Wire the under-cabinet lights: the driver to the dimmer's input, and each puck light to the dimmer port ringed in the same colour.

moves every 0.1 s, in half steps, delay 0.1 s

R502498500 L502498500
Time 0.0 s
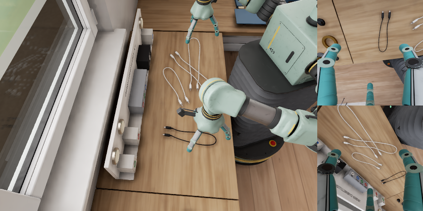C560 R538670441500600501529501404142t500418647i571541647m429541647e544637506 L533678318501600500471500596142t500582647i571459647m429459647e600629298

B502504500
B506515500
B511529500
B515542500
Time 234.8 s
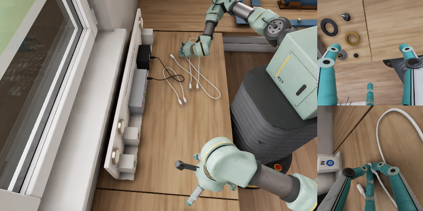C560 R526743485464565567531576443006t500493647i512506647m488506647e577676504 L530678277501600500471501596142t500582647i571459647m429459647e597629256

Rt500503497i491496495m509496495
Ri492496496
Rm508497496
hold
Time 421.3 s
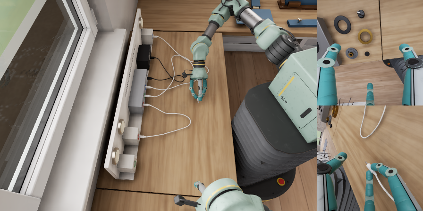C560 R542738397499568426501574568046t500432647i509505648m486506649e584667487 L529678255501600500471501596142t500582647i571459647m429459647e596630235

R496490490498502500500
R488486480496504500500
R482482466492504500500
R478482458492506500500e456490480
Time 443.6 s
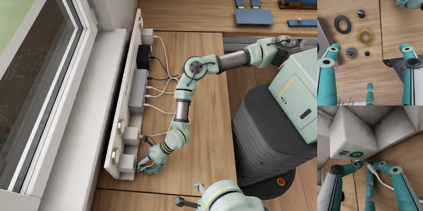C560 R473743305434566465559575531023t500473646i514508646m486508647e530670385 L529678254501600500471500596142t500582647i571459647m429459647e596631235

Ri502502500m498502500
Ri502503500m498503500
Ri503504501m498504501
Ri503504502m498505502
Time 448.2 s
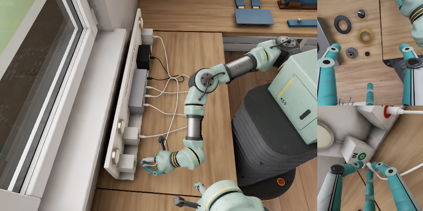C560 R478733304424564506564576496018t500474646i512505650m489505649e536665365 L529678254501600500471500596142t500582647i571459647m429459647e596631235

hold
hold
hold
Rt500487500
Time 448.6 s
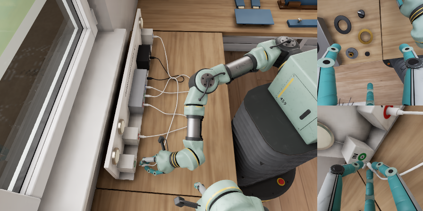C560 R478732305424565507564576495018t500474646i512505650m489505649e536665365 L529678254501600500471500596142t500582647i571459647m429459647e596631235

Rt500477502
Rt500476502
Rt500476499
Rt500480498
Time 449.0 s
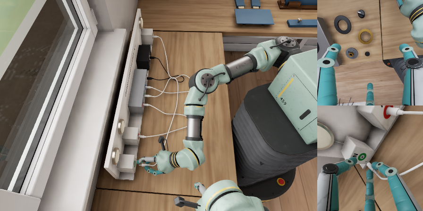C560 R478732305424565507564576495032t500453648i512505650m489505649e536665365 L529678254501600500471500596142t500582647i571459647m429459647e596631235

hold
hold
Rt500498500
hold
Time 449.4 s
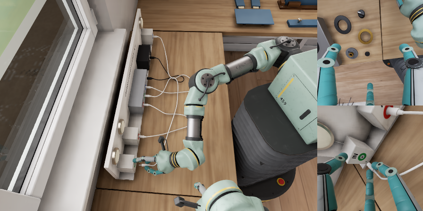C560 R478732305424565507564576495045t500433646i512505650m489505649e536665365 L529678254501600500471500596142t500582647i571459647m429459647e596631235

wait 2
R494496502500508504500
R486492502500514506500
R484492502500514506500
R484492504
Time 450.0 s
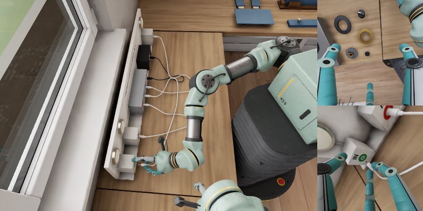C560 R477732305423564509563577493045t500432646i512505650m489505649e537666363 L529678254501600500471500596142t500582647i571459647m429459647e596631235

hold
hold
hold
hold
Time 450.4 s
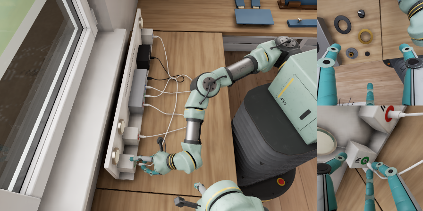C560 R475732305423562512562578491045t500432646i512505650m489505649e537667362 L529678254501600500471500596142t500582647i571459647m429459647e596631235

hold
hold
hold
hold
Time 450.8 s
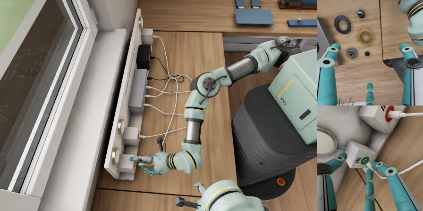C560 R475732305423562512562578491045t500432646i512505650m490505649e537667362 L529678254501600500471500596142t500582647i571459647m429459647e596631235

hold
hold
hold
hold
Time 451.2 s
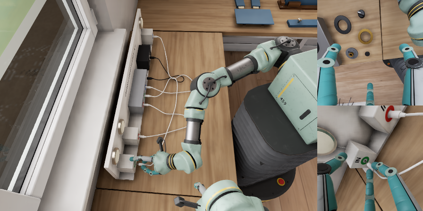C560 R475732305423562512562578491045t500432646i512505650m490505649e537667362 L529678254501600500471500596142t500582647i571459647m429459647e596631235

hold
hold
hold
hold
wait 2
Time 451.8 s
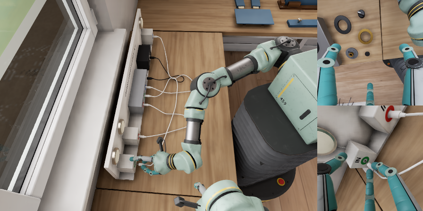C560 R475732305423562512562578491045t500432646i511505650m490505649e537667362 L529678254501600500471500596142t500582647i571459647m429459647e596631235

hold
R500494502498502494500
R498494500498502488500
R496492500498502488500
R494494502
R496496502
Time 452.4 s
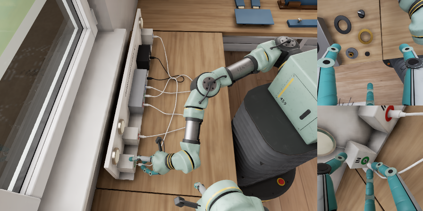C560 R474731305426566512565575490044t500432646i511505650m490505649e537666361 L529678254501600500471500596142t500582647i571459647m429459647e596631235

R496498504
R496498504
R496498504
R494496504
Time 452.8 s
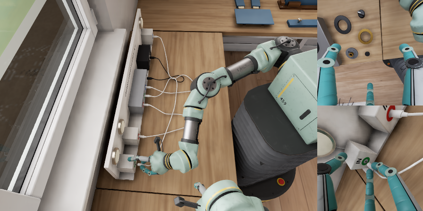C560 R473731305427567512566574490042t500432646i510505649m492504649e537667361 L529678254501600500471500596142t500582647i571459647m429459647e596631235

R494496504
hold
hold
hold
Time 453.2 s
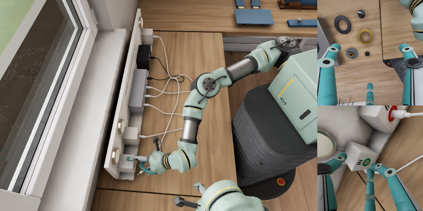C560 R472731305427567512566574490040t500432646i508505649m493504648e538667361 L529678254501600500471500596142t500582647i571459647m429459647e596631235

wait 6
R504496502
R504496502500498500500
R508496502500494500500
R510496502500488500500
R514496504498476502500
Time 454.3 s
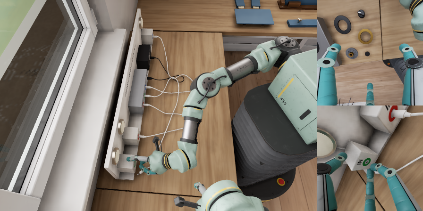C560 R472731305427567512566574490040t500432646i508505649m493504648e537667362 L529678254501600500471500596142t500582647i571459647m429459647e596631235

R516496504498466502500
R516496506498460502500
R516496506500456500500
R516496506500454500500
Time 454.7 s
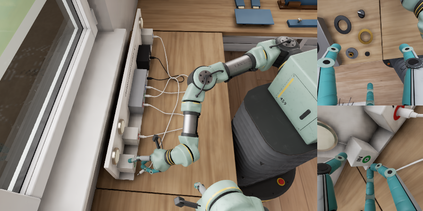C560 R474731305425566500566575500040t500432646i508505649m493504648e534665369 L529678254501600500471500596142t500582647i571459647m429459647e596631235

R516496504500454500500
R518496504498454500500
R518496504498454502500e486494560
R516496504498454502500
